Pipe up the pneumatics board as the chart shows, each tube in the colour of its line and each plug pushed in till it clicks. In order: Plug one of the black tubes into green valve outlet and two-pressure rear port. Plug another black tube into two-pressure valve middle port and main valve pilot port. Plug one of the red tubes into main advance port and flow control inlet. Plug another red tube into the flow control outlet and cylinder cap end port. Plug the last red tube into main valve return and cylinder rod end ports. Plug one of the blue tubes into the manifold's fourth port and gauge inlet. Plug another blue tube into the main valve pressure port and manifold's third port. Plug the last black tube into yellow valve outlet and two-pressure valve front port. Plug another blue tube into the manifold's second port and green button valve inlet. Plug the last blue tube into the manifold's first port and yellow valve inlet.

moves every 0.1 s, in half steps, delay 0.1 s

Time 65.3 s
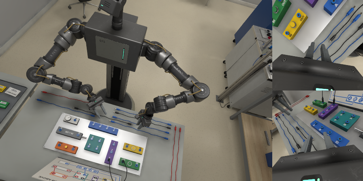C556 R483770372556550434424500435039e378722414 L546771353475594477480518596022e620685376

R514516608499486498500e491572570 L591514514508516463500
R513514597499488498500e496568570 L597516509508516463500
R508510573500492500500e498550556 L598516506506516464500
R505508548500494500500e501532539 L596514507506514464500e495484496
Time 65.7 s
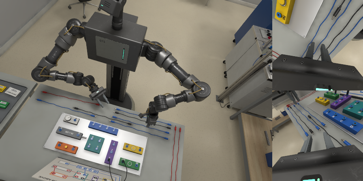C556 R486774396563550441432500427039e376738430 L566774358501599484498516599022e621682377

R504506522 L598514506508514463500e489476488
R500504507 L597512504508516463500e490484490
R500500500 L597510504506516461500e486492488
L595510506505516462500e486494488
